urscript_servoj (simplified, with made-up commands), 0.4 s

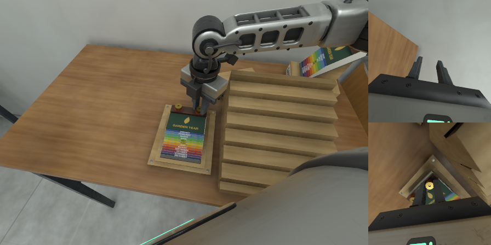R joints 85 52 -97 117 -98 82 130, 384 -195 64, 0 0 -100, -91 -42 0, 19. L joints 111 66 -135 116 164 39 -154, 568 278 194, 96 -15 -23, 23 -4 97, 36. Torso joints 483. Base. Head -23 55. Camera 107 -28 445, 53 -22 -82, -39 -92 0
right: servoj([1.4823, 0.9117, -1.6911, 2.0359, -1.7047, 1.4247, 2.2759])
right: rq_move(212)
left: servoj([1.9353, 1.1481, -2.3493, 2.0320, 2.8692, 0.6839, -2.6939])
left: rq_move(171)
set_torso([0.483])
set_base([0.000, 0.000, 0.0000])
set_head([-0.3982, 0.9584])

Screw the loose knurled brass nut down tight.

right: servoj([1.4771, 0.9119, -1.6849, 2.0360, -1.7067, 1.4283, 2.3651])
right: rq_move(233)
set_base([0.000, 0.000, -0.0001])
